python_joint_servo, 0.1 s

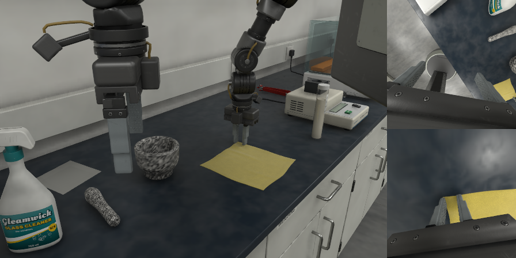R joints -10 90 -55 90 -25 -1 37, 180 -668 815, 0 0 -100, -80 60 0, 24. L joints 120 -13 -121 95 -49 25 -161, 453 -59 1107, 0 0 -100, 0 -100 0, 110. Torso joints 858. Camera 381 339 1293, -3 -92 -39, -100 4 -1
right.servo_j([-0.172, 1.563, -0.964, 1.572, -0.437, -0.009, 0.646])
right.gripper.move(0.024)
left.servo_j([2.088, -0.228, -2.116, 1.663, -0.861, 0.445, -2.801])
left.gripper.move(0.110)
torso.move(0.858)

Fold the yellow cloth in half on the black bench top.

right.servo_j([-0.170, 1.553, -0.963, 1.561, -0.440, -0.009, 0.639])
left.servo_j([2.088, -0.229, -2.116, 1.662, -0.862, 0.445, -2.802])
